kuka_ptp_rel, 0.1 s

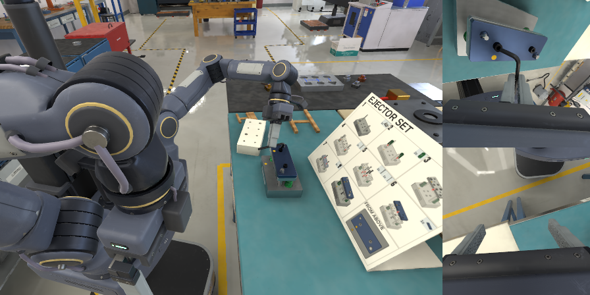R joints -18 -10 -1 103 -19 93 17, 302 -242 281, 0 0 -100, 0 100 0, 110. L joints 65 57 92 94 -39 83 -127, 440 219 143, -5 -62 -78, 41 -72 55, 5. Torso joints 480. Base. Camera 424 -384 589, -19 76 -62, 97 22 -2

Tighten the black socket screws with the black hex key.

L: PTP_REL {A1 0.07, A2 0.10, A3 -0.07, A4 0.00, A5 -0.09, A6 -0.02, A7 -0.12}
L: GRIP(0.0)
